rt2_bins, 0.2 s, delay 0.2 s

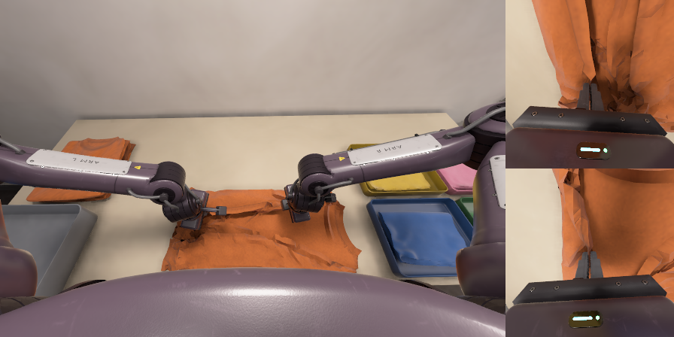R 383 -143 56, 30 0 -95, -94 -18 -30, 4. L 364 162 55, 30 1 -95, -94 18 -30, 2. Base. Head 0 55. Camera 126 -14 660, 57 1 -82, 0 -100 -1

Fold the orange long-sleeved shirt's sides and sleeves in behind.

0 127 128 125 127 126 129 252 127 128 125 129 126 128 249 128 128 128 128 128
